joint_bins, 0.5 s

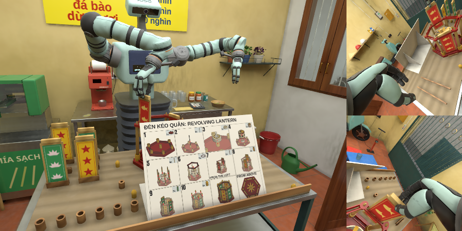R joints 109 37 -99 87 -137 124 -91, 506 -125 327, 1 -4 -100, 41 -91 4, 7, tips 14 28 104, 18 47 106, 4 48 105. L joints 36 104 -29 114 124 -61 13, 410 367 350, 0 0 -100, -87 50 0, 29, tips 12 -19 104, 17 -60 106, 3 -60 105. Torso joints 454. Base. Camera 1237 -321 510, -87 38 -33, 39 92 3

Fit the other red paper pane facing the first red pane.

123 126 128 129 126 125 134 0 128 128 128 128 128 128 128 128 128 128 128 128 128 128 128 128 92 128 128 128 128 128 128 128 128 128 128 128 128 128
